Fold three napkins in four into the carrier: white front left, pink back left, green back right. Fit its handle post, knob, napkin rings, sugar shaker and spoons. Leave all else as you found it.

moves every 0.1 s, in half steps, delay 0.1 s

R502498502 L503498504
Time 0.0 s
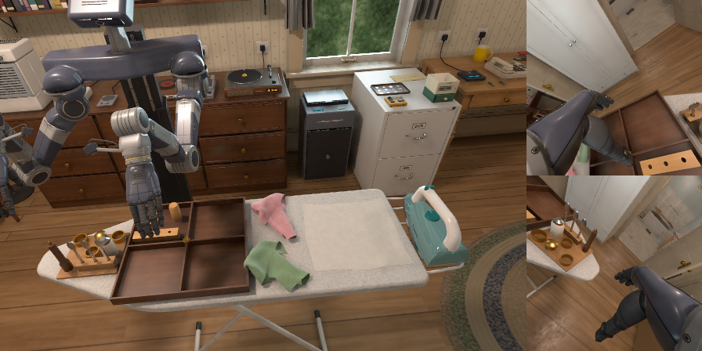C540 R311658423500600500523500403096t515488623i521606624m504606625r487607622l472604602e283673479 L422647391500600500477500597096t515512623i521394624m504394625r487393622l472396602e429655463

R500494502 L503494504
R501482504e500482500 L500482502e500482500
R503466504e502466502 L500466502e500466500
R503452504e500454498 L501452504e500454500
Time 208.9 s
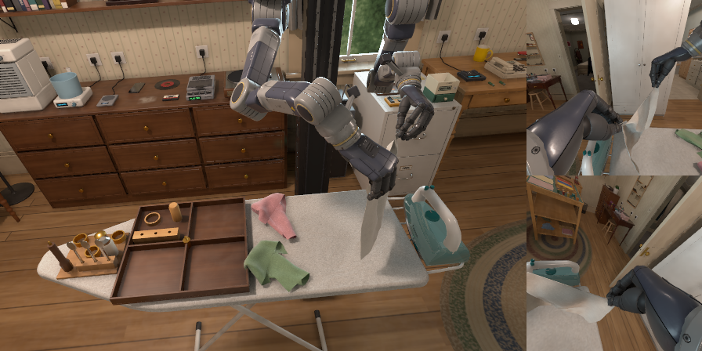C540 R560619381518598509580491441000t514544625i521552626m504550627r488547622l472549609e490599451 L591620433457576451456531585000t515460625i523450626m504451627r487453622l472451609e611632547

hold
hold
hold
hold
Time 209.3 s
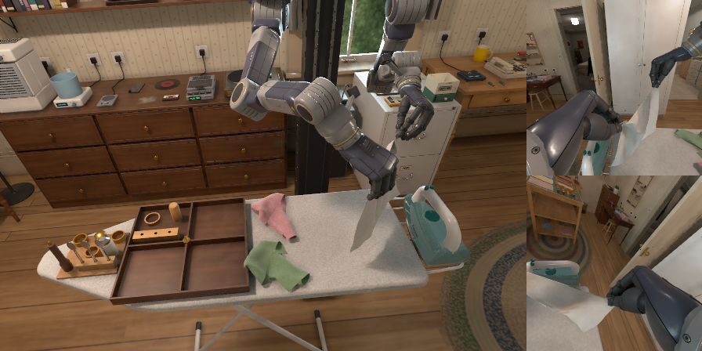C540 R560619381518598509580491441000t514544625i521552626m504550627r488547622l472549609e490599451 L591620433457576451456531585000t515460625i523450626m504451627r487453622l472451609e611632547

hold
hold
hold
hold
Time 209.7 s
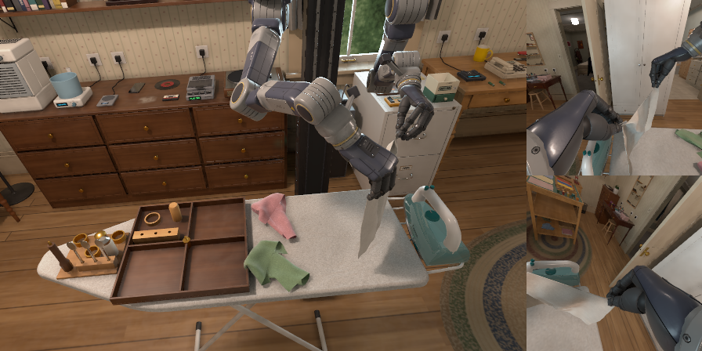C540 R560619381518598509580491441000t514544625i521552626m504550627r488547622l472549609e490599451 L591620433457576451456531585000t515460625i523450626m504451627r487453622l472451609e611632547

hold
hold
hold
hold
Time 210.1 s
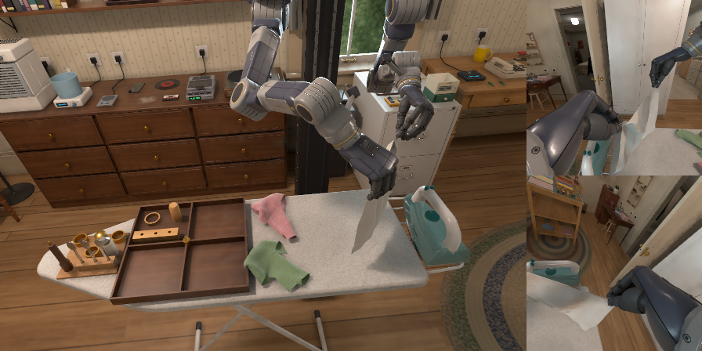C540 R560619381518598509580491441000t514544625i521552626m504550627r488547622l472549609e490599451 L591620433457576451456531585000t515460625i523450626m504451627r487453622l472451609e611632547

hold
hold
hold
hold
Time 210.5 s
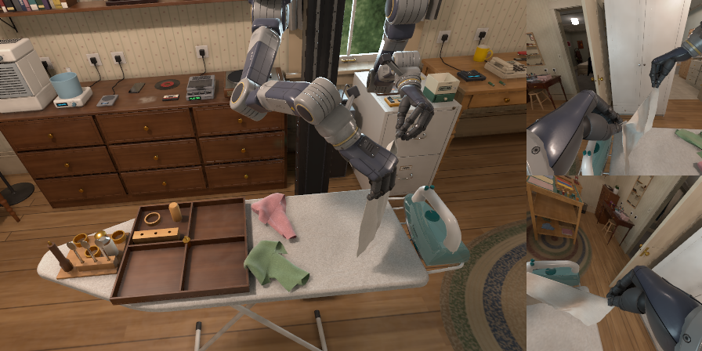C540 R560619381518598509580491441000t514544625i521552626m504550627r488547622l472549609e490599451 L591620433457576451456531585000t515460625i523450626m504451627r487453622l472451609e611632547

hold
hold
hold
hold
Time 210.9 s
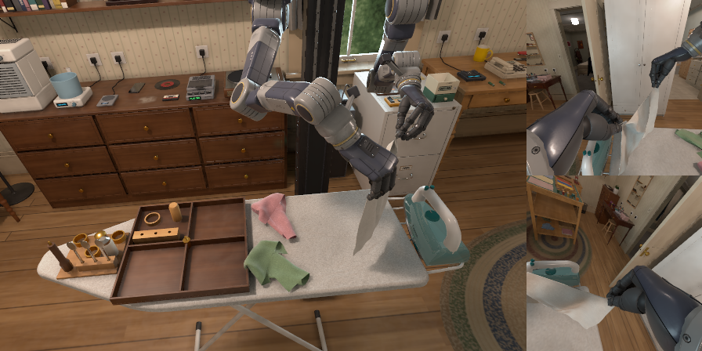C540 R560619381518598509580491441000t514544625i521552626m504550627r488547622l472549609e490599451 L591620433457576451456531585000t515460625i523450626m504451627r487453622l472451609e611632547

hold
hold
hold
hold
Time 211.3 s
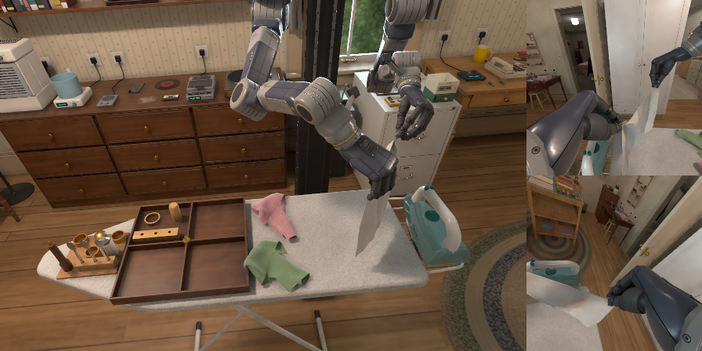C540 R560619381518598509580491441000t514544625i521552626m504550627r488547622l472549609e490599451 L591620433457576451456531585000t515460625i523450626m504451627r487453622l472451609e611632547

R498500500 L501500504495504497500
R500500500 L503502504488508492500
R502502498498498500500 L505504503481512487500
R504504497 L507506503476516484500
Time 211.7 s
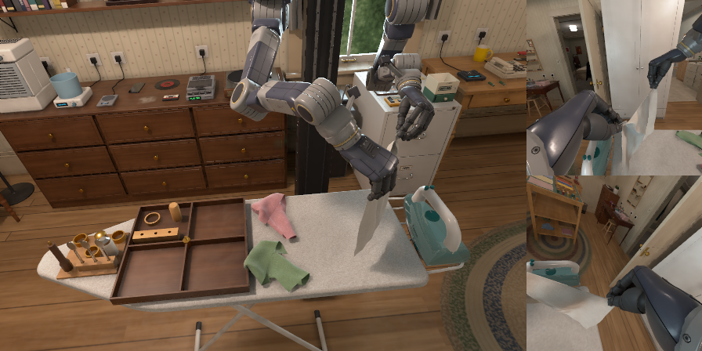C540 R560620381518598509580491441000t514544625i521552626m504550627r488547622l472549609e491599451 L591620433458574448461537584000t515460625i523450626m504451627r487453622l472451609e611631549

R504504497498498500500 L509506502475516485500
R503504495498498498500 L509506502473516485500
R503502495498498498500 L507508503472516483500
R505502495498498498500 L507508503472516483500
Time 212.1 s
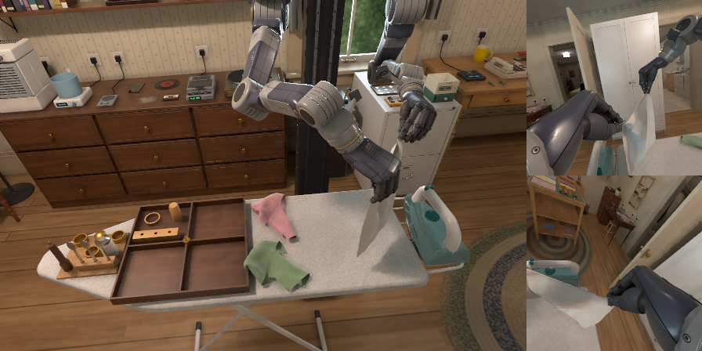C540 R561621380518598508582490443000t514544625i521552626m504550627r488547622l472549609e492599451 L593621432459568439476557579000t515459625i523450626m504451627r487453622l472451609e614628557

R505502495498498498500 L509506502473516485500
R503504495498498498500 L509506502475516485500
R503504495 L511508502475516485500
R503502495498498498500 L511508502475516485500
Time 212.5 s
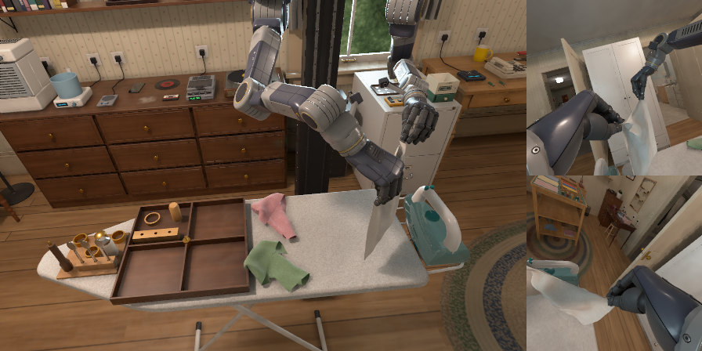C540 R563622379518598507583489445000t514544625i521552626m504550627r488547622l472549609e493599450 L594622432459560431492573568000t515459625i523450626m504451627r487453622l472451609e632623559

R503502495496498499500 L508504500475514485500
R501504496 L508504500473514485500
R499504496498498498500 L506506501472516483500
R499504496 L504506501472518483500e568454442
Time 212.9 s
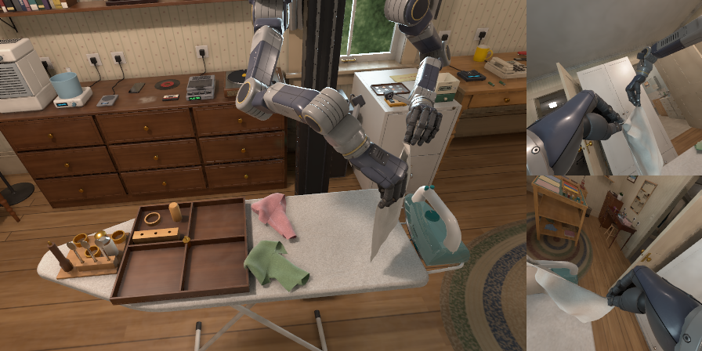C540 R565623378519598506583487446000t514544625i521552626m504550627r488547622l472549609e494599450 L597623431457550425509585552000t515458625i523450626m504451627r487453622l472451609e659612550

R499502496498498500500 L505506503477514486500
R499502496 L503506504484510491500
R498500498498500498500 L501502504491506494500
hold
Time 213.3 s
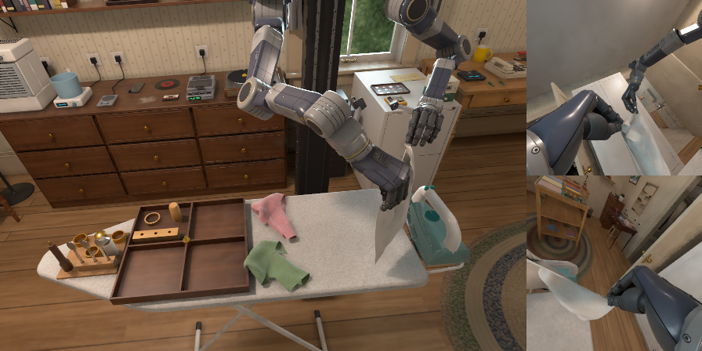C540 R566623377519598505584487448000t514544625i521552626m504550627r488547622l472549609e495598450 L598624431454543422521590537000t515458625i523451625m504451626r487453622l472451609e669605541

hold
R494500501
hold
L499502504
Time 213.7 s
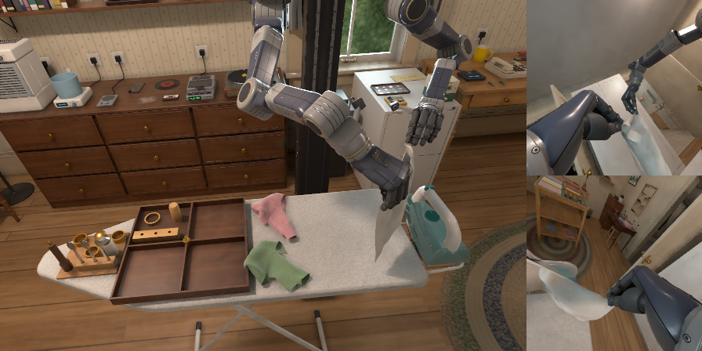C540 R565623377519598505584486448000t514544625i521552626m504550627r488547622l472549609e495598450 L598624431454542422521591536000t515458625i523451625m504451626r487453622l472451609e669604540

hold
hold
hold
hold
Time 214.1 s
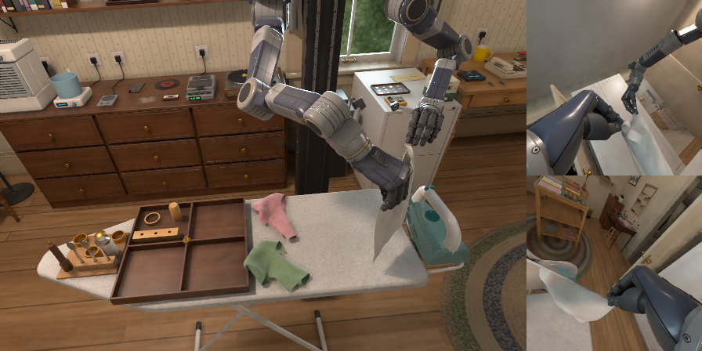C540 R566623377519598505584486448000t514544625i521552626m504550627r488547622l472549609e495598450 L598624431454542422521591536000t515458625i523451625m504451626r487453622l472451609e669604540

hold
hold
hold
hold
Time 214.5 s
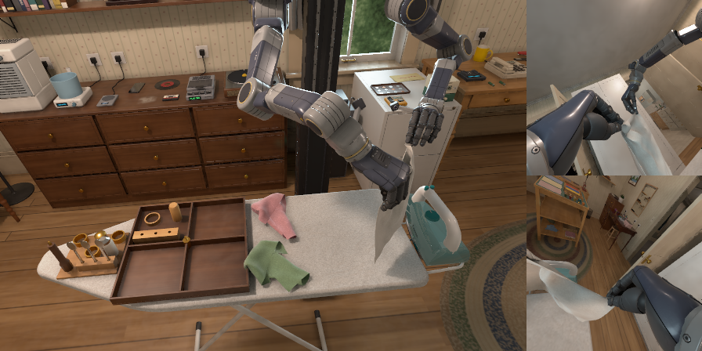C540 R566623377519598505584486448000t514544625i521552626m504550627r488547622l472549609e495598450 L598624431454542422521591536000t515458625i523451625m504451626r487453622l472451609e669604540

hold
hold
hold
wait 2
R492500502 L495500507503498504500
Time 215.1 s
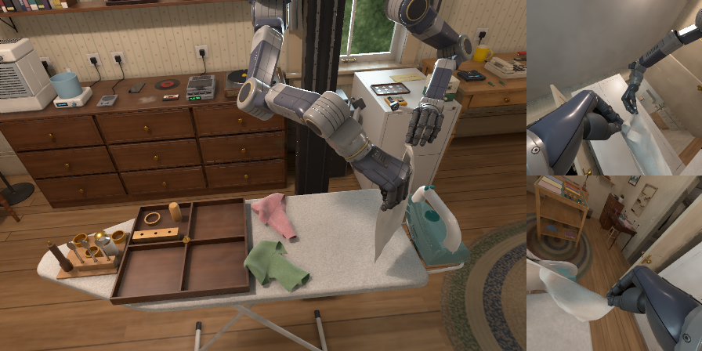C540 R566623377519598505584486448000t514544625i521552626m504550627r488547622l472549609e495598450 L598624431454542422521591536000t515458625i523451625m504451626r487453622l472451609e669604540

R489498504 L493500507508494511500
R485498507 L490500510513490516500
R483500507 L488500513516488519500
R483500507 L486500513516486521500
